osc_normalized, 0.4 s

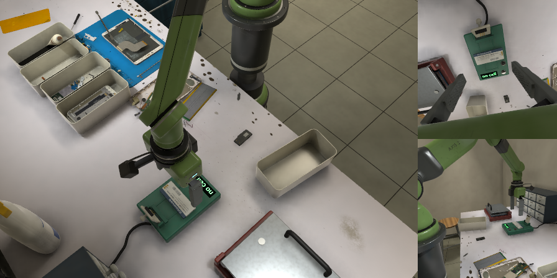R 445 232 877, 0 0 -100, 0 -100 0, 99. Camera 590 506 1533, -33 -40 -85, -75 66 -2

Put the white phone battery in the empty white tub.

[0.036, -0.028, -0.212, 0.001, 0.011, 0.000, -0.87]
